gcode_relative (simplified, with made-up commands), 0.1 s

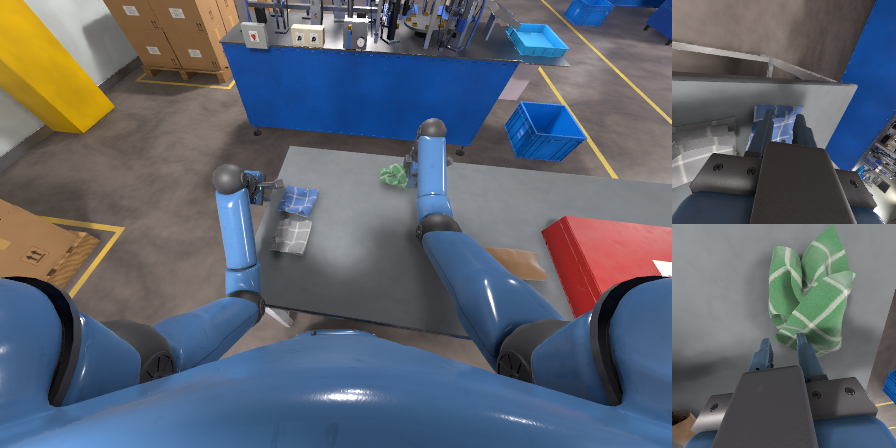R 695 -285 842, 7 -1 -100, 99 -13 7, 36. L 592 237 890, 52 -8 -85, 84 -11 53, 30. Base. Head 0 58. Camera 99 0 1482, 53 0 -85, 0 -100 0

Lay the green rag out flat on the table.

T1 G91 G1 X2.7 Y-0.9 Z-1.6 A0.0 B-0.2 C0.0 S35.9
